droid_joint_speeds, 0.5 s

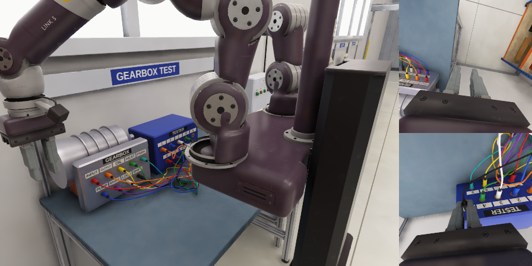R joints 20 9 68 78 -99 -9 81, 470 -300 1039, 42 0 -91, 0 100 1, 12. L joints 41 -13 68 71 0 54 -40, 329 422 1176, 0 0 -100, -1 100 0, 25. Torso joints 890. Base. Camera -201 578 1431, 58 -73 -36, -79 -62 0

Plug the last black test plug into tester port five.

[-0.04, 0.21, 0.22, -0.41, 0.15, 0.03, -0.09, 1.00, 0.00, 0.00, 0.00, 0.00, 0.00, 0.00, 0.00, 0.73, 0.000, 0.000, 0.000, 0.000]
